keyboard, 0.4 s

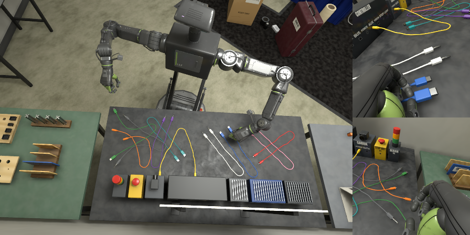R -288 1027 617, 35 93 -14, -35 -1 -94, 4, tips 17 33 106, 18 61 108, 6 44 74, -10 40 66, -21 39 59. L 429 1223 426, -23 93 29, 78 0 62, 0, tips 17 -37 106, 19 -53 108, 7 -43 66, -10 -40 59, -21 -40 54. Base. Camera 1258, 5 92 40, 100 -6 0

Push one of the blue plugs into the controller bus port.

L> a19 r32 s23 q23 thumb 0 -1 -1 index 0 1 -1 middle 0 -1 0 ring 0 -1 -1 little 0 -1 -2
